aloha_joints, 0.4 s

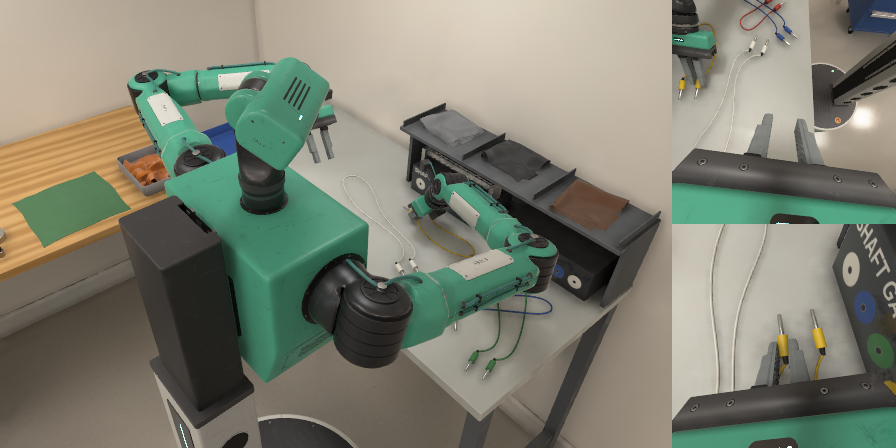R joints 77 7 -96 72 92 -44 -26, 645 170 865, 9 58 -81, 100 -8 6, 12. L joints 100 82 -95 118 127 -78 -65, 436 319 1070, -11 -58 -80, -99 17 1, 29. Torso joints 641. Base. Camera -351 -667 1891, 49 59 -64, 76 -64 0
[1.746, 1.426, -1.652, 2.068, 2.210, -1.363, -1.137, 0.26, 1.344, 0.121, -1.672, 1.251, 1.608, -0.771, -0.461, 0.11, 0.641, 0.000, 0.000, 0.000]

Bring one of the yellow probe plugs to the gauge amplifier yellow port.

[1.744, 1.426, -1.654, 2.069, 2.207, -1.361, -1.138, 0.26, 1.427, 0.213, -1.734, 1.473, 1.424, -0.728, -0.042, 0.00, 0.643, 0.000, 0.000, 0.000]
